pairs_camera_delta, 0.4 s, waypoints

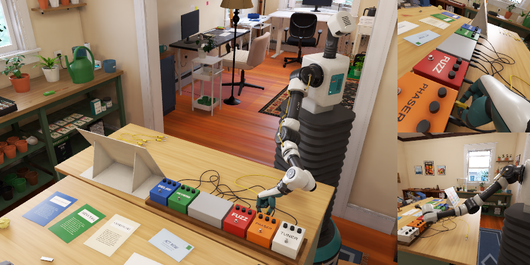R 277 353 1450, -13 98 16, -84 -19 51, 1, tips 12 36 123, 16 58 125, 7 45 63, -10 43 56, -22 42 51. Base. Camera 1051, 0 -88 -48

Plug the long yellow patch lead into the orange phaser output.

position x=-3 y=+2 z=-6 rotation rx=-0.3 ry=-0.2 rz=+0.1 grip=-1 thumb thumb_x=+9 thumb_y=+31 thumb_z=-15 index index_x=+6 index_y=-31 index_z=-17 middle middle_x=+0 middle_y=+0 middle_z=+0 ring ring_x=+0 ring_y=+0 ring_z=+0 little little_x=+0 little_y=+0 little_z=+0 | base forward=+0 left=+0 turn_left=+0.0
